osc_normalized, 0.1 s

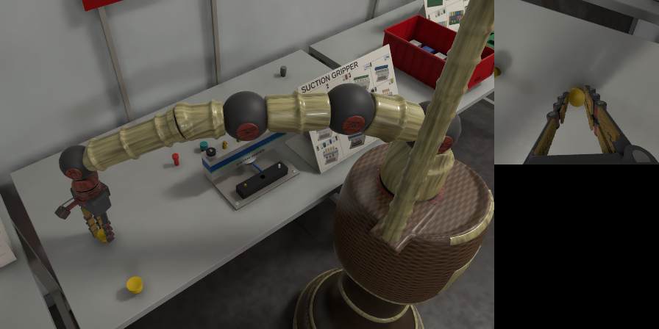R 573 663 40, 0 4 -100, 98 18 1, 32. Base. Camera -195 831 1018, 50 -48 -72, -70 -72 -1

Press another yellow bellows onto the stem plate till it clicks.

[0.000, 0.001, 0.008, 0.000, 0.000, 0.000, 0.64, 0.000, 0.000, 0.000]
